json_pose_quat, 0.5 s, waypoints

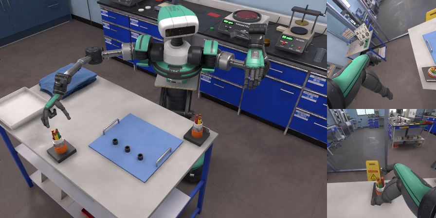R 662 -502 1019, 44 45 -78, 71 -71 0, 90, tips 15 -6 124, 24 99 126, 7 99 126, -10 41 64, -22 39 57. L 460 380 1245, 0 0 -100, -100 0 0, 96, tips 15 12 123, 21 -106 124, 4 -106 125, -13 -107 122, -28 -104 102. Base. Camera 1547 201 1932, -75 -14 -64, -19 98 0
{"right": {"position": [0.662, -0.502, 1.019], "rotation": [0.129, -0.871, -0.360, -0.307], "gripper": 0.090, "thumb": [0.015, -0.006, 0.124], "index": [0.024, 0.099, 0.126], "middle": [0.007, 0.099, 0.126], "ring": [-0.010, 0.041, 0.064], "little": [-0.022, 0.039, 0.057]}, "left": {"position": [0.460, 0.380, 1.245], "rotation": [0.000, 0.707, -0.707, 0.000], "gripper": 0.096, "thumb": [0.015, 0.012, 0.123], "index": [0.021, -0.106, 0.124], "middle": [0.004, -0.106, 0.125], "ring": [-0.013, -0.107, 0.122], "little": [-0.028, -0.104, 0.102]}, "base": [0.000, 0.000, 0.000]}

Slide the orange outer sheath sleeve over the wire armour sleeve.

{"right": {"position": [0.598, -0.473, 1.047], "rotation": [0.132, -0.871, -0.362, -0.306], "thumb": [0.015, -0.005, 0.124], "ring": [-0.010, 0.041, 0.066], "little": [-0.022, 0.039, 0.059]}, "left": {"rotation": [0.000, 0.707, -0.707, 0.001]}}
